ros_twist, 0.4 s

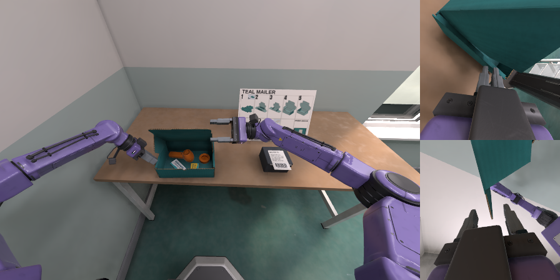R 538 -7 261, -3 100 0, -83 -2 -55, 60. L 524 269 90, 2 -53 -84, -81 -50 30, 11. Base. Head 1 45. Camera 131 1 614, 71 1 -70, 1 -100 0

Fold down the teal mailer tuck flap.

right_twist: {linear: {x: 0.000, y: 0.005, z: 0.000}, angular: {x: 0.00, y: 0.00, z: 0.00}}
right_gripper: {position: 0.060}
left_twist: {linear: {x: 0.001, y: -0.002, z: -0.019}, angular: {x: 0.00, y: 0.01, z: -0.02}}
left_gripper: {position: 0.011}
cmd_vel: {linear: {x: 0.000, y: 0.000}, angular: {z: 0.000}}
head: {pan: 0.00, tilt: 0.00}
